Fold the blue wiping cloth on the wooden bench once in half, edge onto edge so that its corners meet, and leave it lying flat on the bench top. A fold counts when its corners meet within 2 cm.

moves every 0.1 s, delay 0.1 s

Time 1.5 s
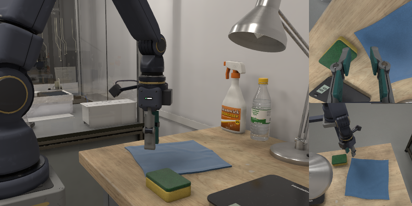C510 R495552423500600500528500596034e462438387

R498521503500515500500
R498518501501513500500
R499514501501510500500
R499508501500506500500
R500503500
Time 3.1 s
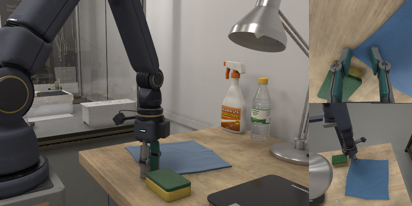C510 R494568423500600500546500589034e468446397

hold
R500502501500500500490
R501502503500500500490
R502502504499500501490
R502501505
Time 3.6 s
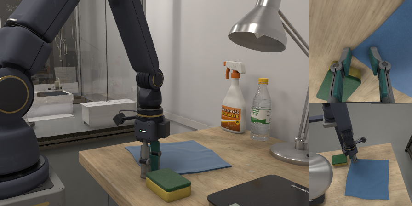C510 R495568424500600500546500589033e469446398

R503501505500500500500
R502501504500500500490
R502502503500500500490
R501502502500500500490
R500501500500500500492
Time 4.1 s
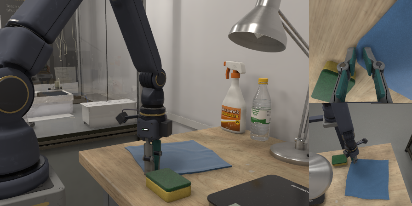C510 R496568426500600500546500589012e469447399

R500502500500500500494
R500502500500500500495
hold
R500500500
R501494505
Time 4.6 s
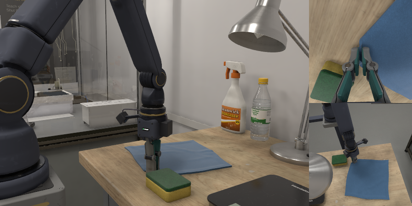C510 R496568426500600501546499589004e469447398

R504486511499499500490
R507479518499498500500
R509476523499496500500
R512478526500493500500
R513483529500490500500
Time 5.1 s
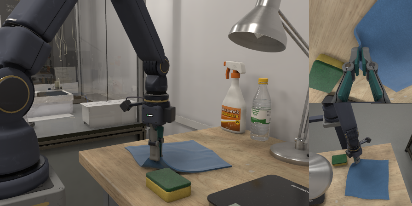C510 R500557437500600500540500592004e466445398

R511489530500487500500
R508494530500485500500
R506497527500487500500
R504499522501489500500
R501500513501493500500
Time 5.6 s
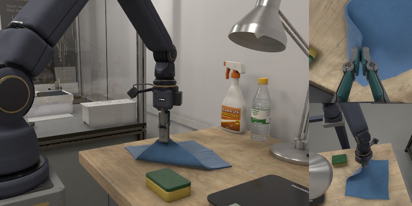C510 R504554450500600499519501598004e469451404

hold
hold
hold
R501500511500494500500
R501500522500488500500
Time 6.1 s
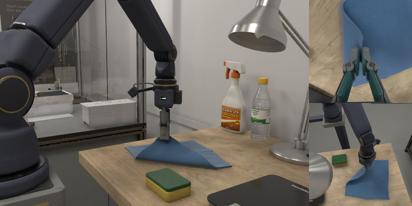C510 R504553454500600500512500599004e470452405

R500498527500485500500
R500496530500484500500
R499493533500485500500
R497491533499487500500
R493491533498488499500
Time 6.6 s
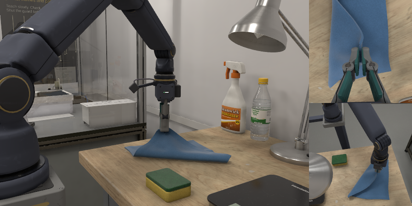C510 R504550471500600498485502599004e472461413

R489493532497487499500
R484497527497486499500
R481501519497485499500
R479504510497483499500
R479506503498483498500
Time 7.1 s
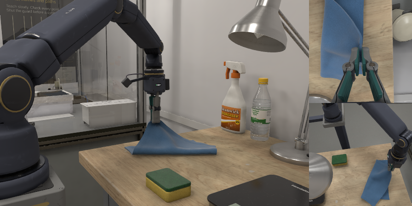C510 R493550484504600492455509589004e467469422

R480508497498483498500
R483510492497483499500
R485512488498483499500
R486514485498482499500
R487514485499482499500
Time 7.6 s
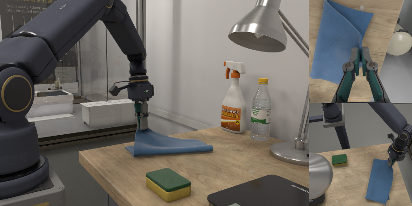C510 R484556478510599491429513569004e463464420

R488515485499483500500
R489515486499484500500
R491515487500485500500
R493512490500488500500
R496508493500492500500
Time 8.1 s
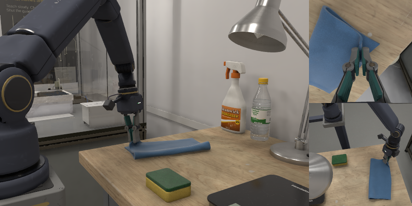C510 R480564471512599494413514548004e461461418

R498504497
hold
hold
R500500500500499500515
R500500500500499500512
hold
